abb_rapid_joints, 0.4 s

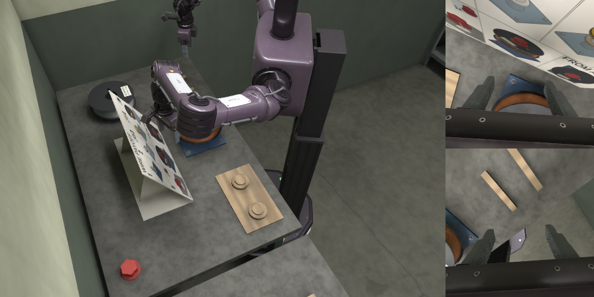R joints -32 137 36 118 -65 31 154, 432 -248 222, 0 0 -100, -4 -100 0, 75. L joints 122 46 -119 118 -75 17 31, 425 195 169, 0 0 -100, 79 -61 0, 75. Torso joints 745. Base. Camera 127 1063 1173, 7 -63 -77, -99 -12 1
T_ROB_R: MoveAbsJ [-31.9,136.6,36.2,117.9,-65.1,30.5,154.1], vmax, fine, tool0;
T_ROB_R: g_MoveTo 75.5;
T_ROB_L: MoveAbsJ [122.0,46.2,-119.3,118.1,-75.1,16.6,30.8], vmax, fine, tool0;
T_ROB_L: g_MoveTo 74.7;
Set_torso [745.5];
Set_base [0.0,0.0,0.0];

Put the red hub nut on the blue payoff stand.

T_ROB_R: MoveAbsJ [-31.7,136.6,36.3,117.9,-65.2,30.6,154.0], vmax, fine, tool0;
T_ROB_L: MoveAbsJ [136.3,49.0,-127.2,116.8,-77.4,23.5,24.2], vmax, fine, tool0;
Set_torso [744.5];
Set_base [0.1,0.1,0.0];
